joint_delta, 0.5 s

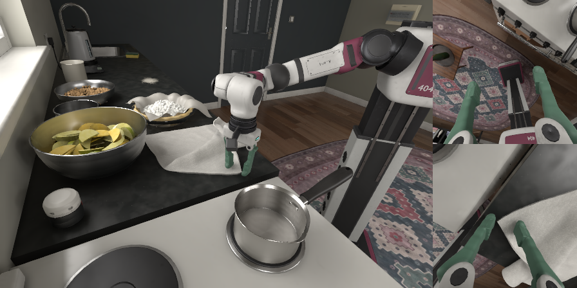R joints 21 66 62 -119 98 0, 401 -517 21, -1 1 -100, -34 -94 0, 38. L joints 113 5 8 -156 115 -158, 527 -21 306, 0 0 -100, 0 -100 0, 100. Torso joints 775. Camera 906 -442 398, -82 -23 -52, -30 95 5

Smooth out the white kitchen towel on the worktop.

R498491493493490495500 L508499482500490496500
